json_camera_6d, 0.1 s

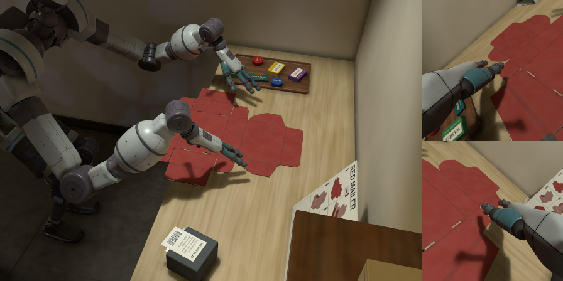R -21 81 1569, -14 72 68, 99 11 9, 59, tips 89 108 107, 47 181 115, 8 194 120. L 73 -246 1934, -11 71 70, -90 -36 23, 58, tips 89 -108 107, 46 -179 117, 8 -194 120. Base. Camera 1979, 2 -74 -67
{"right": {"position": [-0.021, 0.081, 1.569], "rotation": [0.005, -0.683, 0.730, 0.990, 0.107, 0.093], "gripper": 0.059, "thumb": [0.089, 0.108, 0.107], "index": [0.047, 0.181, 0.115], "middle": [0.008, 0.194, 0.120]}, "left": {"position": [0.073, -0.246, 1.934], "rotation": [-0.412, 0.604, -0.682, -0.904, -0.363, 0.225], "gripper": 0.058, "thumb": [0.089, -0.108, 0.107], "index": [0.046, -0.179, 0.117], "middle": [0.008, -0.194, 0.120]}, "base": [0.000, 0.000, 0.000]}

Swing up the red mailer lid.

{"right": {"position": [-0.006, 0.097, 1.560], "rotation": [-0.124, -0.705, 0.699, 0.988, -0.020, 0.155], "gripper": 0.059, "thumb": [0.088, 0.108, 0.107], "index": [0.047, 0.181, 0.115], "middle": [0.008, 0.194, 0.121]}, "left": {"position": [0.034, -0.221, 1.916], "rotation": [-0.447, 0.594, -0.669, -0.894, -0.315, 0.318], "gripper": 0.059, "thumb": [0.089, -0.108, 0.107], "index": [0.047, -0.180, 0.115], "middle": [0.008, -0.194, 0.122]}, "base": [0.000, 0.000, 0.000]}
